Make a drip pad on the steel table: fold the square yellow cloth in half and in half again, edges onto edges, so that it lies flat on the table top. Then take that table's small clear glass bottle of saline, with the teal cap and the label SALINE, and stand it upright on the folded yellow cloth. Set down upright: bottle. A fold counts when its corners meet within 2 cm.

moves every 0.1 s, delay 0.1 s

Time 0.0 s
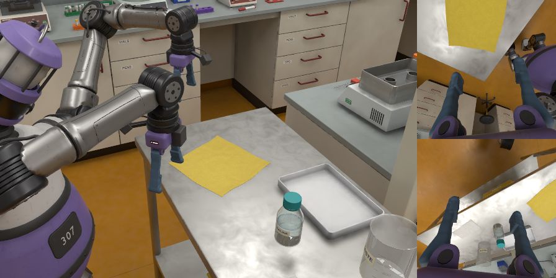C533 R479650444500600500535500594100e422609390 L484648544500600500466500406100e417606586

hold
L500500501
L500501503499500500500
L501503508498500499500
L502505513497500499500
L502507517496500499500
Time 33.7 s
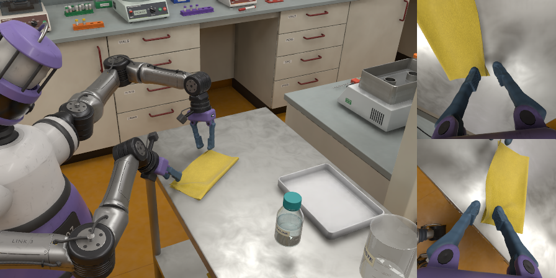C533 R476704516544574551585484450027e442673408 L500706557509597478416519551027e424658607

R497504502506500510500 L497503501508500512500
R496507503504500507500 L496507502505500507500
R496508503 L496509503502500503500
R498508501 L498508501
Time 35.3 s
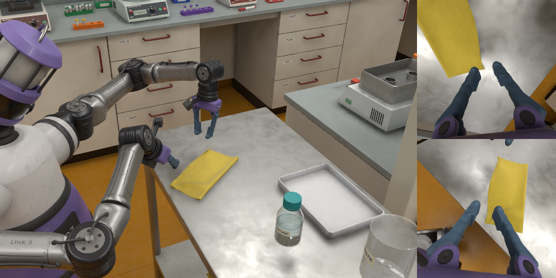C533 R474692517532575558586503449027e442670408 L498694558490599490414497552027e437660603

R492470474492500505500 L497494460502471500500
R490465468491500505500 L496493453503466500500
R490467468490500505500 L496494454503466500500
R490470465489500506500 L497496455502466500500
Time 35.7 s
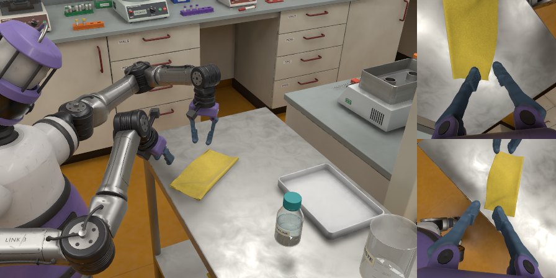C533 R470680506527582550586503448027e443662404 L497691542495599490401496513027e443661600

R488474462489499506500e499486493 L497498455502466500500e528500482
R487480458490499506500e497483481 L496501455502465500500e529498481
R486486455490500506500e496482476 L496506454502465500500
R486490454490500506500 L496510454502466500500
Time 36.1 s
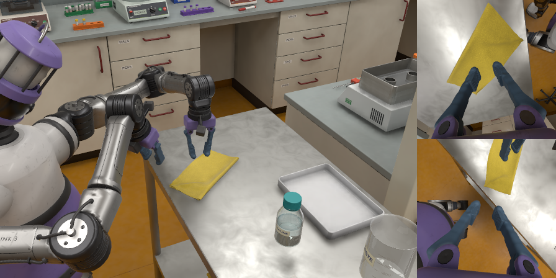C533 R465670489520591537586502448027e442654398 L495691522500600493408497462027e455662592

R486492454490500506500e493483473 L497512455502466500500
R486492455490500506500e490477471 L497512457502467500500
R487492460491500505500e489478474 L496510461502470500500
R492495474494500503500e491482483 L497506475501480500500
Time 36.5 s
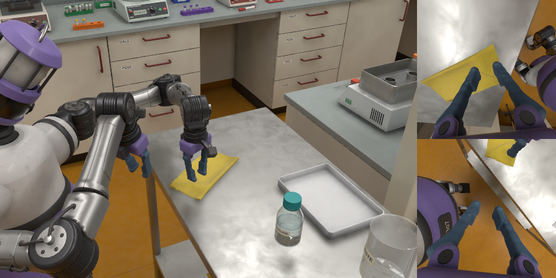C533 R459666469513596524585502448027e439646385 L494696502503600497437500422027e469663579

R496498488496500502500e494487492 L499503489500491500500
Re497493497
hold
hold
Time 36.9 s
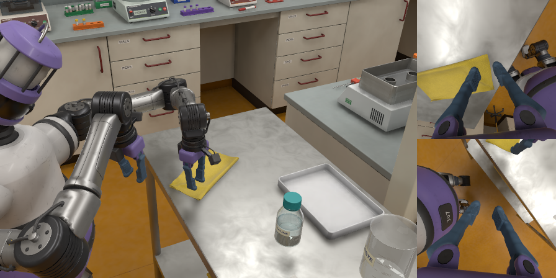C533 R457665464511598519585501448027e436641381 L493697497503600498448500414027e474664573

hold
hold
hold
L492509508502501499500
L484519516504503498500
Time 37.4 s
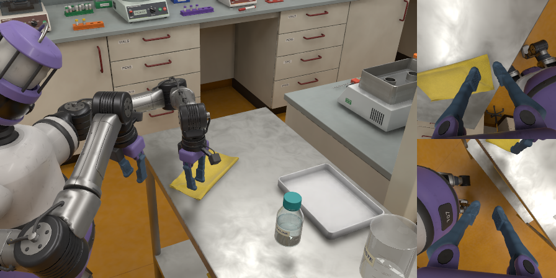C533 R457665464510598519585501448027e436640381 L493698497503600498448500415027e473664573

L483521518504503497500
L486519515503503498500
L491517509502502499500
L496514504
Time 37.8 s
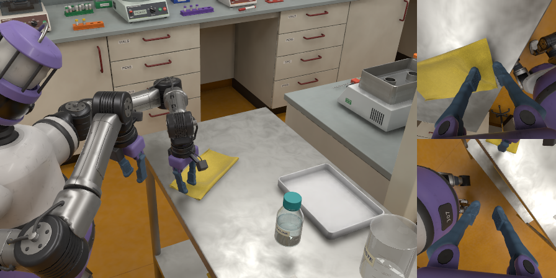C533 R457665464510598519585501448027e436640381 L486707504506600504444507417027e469666579

L499508501
hold
L500500500500500500503
L500500500500500500503
hold
